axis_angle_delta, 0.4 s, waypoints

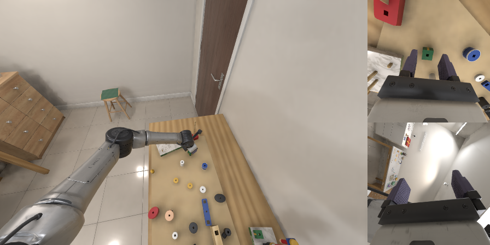R -157 -241 988, -85 49 -20, -41 -35 84, 94. L 598 148 85, 23 -14 -96, -52 -86 0, 48. Base. Head 25 51. Camera 229 32 833, 57 27 -78, 43 -90 0

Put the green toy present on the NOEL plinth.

right position: 0.0 0.0 0.0
left position: -0.1 0.1 -4.9; rotation: 0.02 0.00 1.00 1.8
base: 0.0 0.0 0.0
